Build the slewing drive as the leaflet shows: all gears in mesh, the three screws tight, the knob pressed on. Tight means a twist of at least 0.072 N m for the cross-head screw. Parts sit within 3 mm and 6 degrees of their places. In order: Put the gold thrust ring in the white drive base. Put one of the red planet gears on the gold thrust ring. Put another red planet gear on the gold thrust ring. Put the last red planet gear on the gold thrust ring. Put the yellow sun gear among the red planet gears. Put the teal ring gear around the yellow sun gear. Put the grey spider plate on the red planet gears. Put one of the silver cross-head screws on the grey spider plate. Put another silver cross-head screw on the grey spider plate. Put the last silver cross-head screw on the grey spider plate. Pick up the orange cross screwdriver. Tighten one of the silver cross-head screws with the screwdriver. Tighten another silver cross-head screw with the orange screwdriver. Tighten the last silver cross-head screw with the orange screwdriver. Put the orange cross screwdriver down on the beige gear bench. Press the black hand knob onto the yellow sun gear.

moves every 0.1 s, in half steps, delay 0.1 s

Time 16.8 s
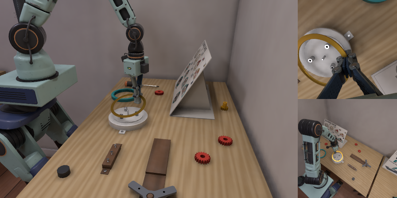C525 R487604462500600500555500584000e442459461

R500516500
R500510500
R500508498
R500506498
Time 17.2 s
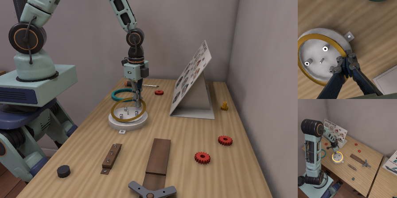C525 R487608461500600500555500584000e445461462

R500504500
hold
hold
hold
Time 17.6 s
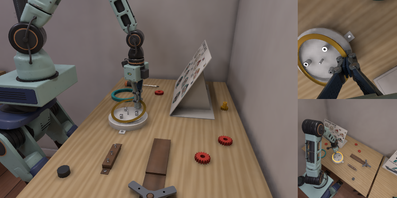C525 R487609461500600500555500584000e445461462

R500500500500500500514
R500500500500500500510
hold
hold
hold
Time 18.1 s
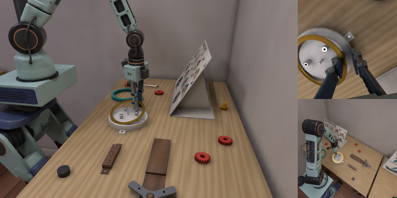C525 R487609461500600500555500584020e445461461

hold
hold
hold
hold
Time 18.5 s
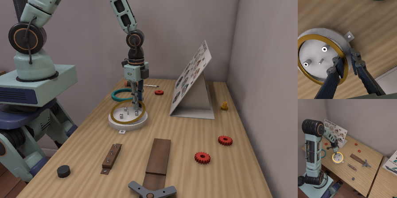C525 R487609461500600500555500584016e445461462

hold
R500500502500500500507
R503500506500500500514
R505500507
R505500505
